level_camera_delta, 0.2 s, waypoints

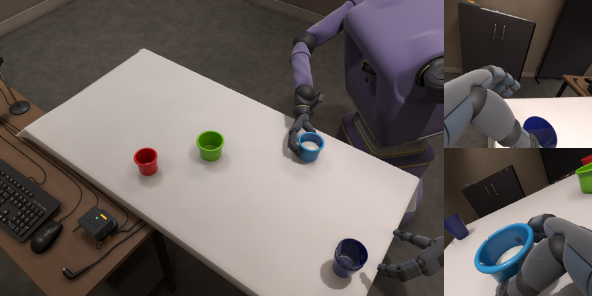R 287 928 792, 44 43 -79, -88 1 -48, 65, tips 16 1 106, 26 82 106, 7 82 106. L 382 781 358, -67 61 42, 52 -2 85, 83, tips 16 11 104, 26 -92 107, 7 -92 107. Camera 967, 0 76 65, 100 0 0

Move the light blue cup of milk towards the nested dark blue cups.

R499505500499500499485t502525499i500482499m500490500 L500500500t500500500i500500500m500500500
